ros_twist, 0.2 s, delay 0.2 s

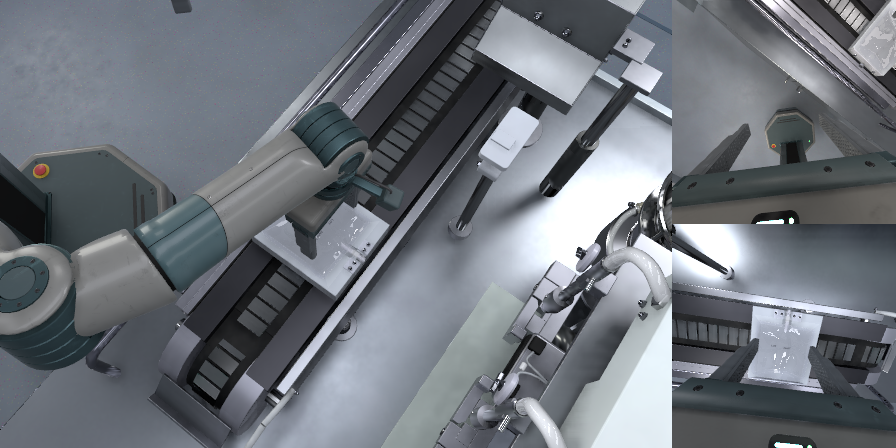R 691 -375 184, 0 0 -100, -71 -71 0, 92. L 522 -8 348, 0 0 -100, 0 -100 0, 128. Camera 646 -701 1053, 6 35 -93, 99 -15 1

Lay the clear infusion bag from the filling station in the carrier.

right_twist: {linear: {x: -0.036, y: -0.012, z: 0.094}, angular: {x: 0.00, y: 0.00, z: 0.00}}
right_gripper: {position: 0.115}
left_twist: {linear: {x: 0.000, y: 0.000, z: 0.000}, angular: {x: 0.00, y: 0.00, z: 0.00}}
left_gripper: {position: 0.128}
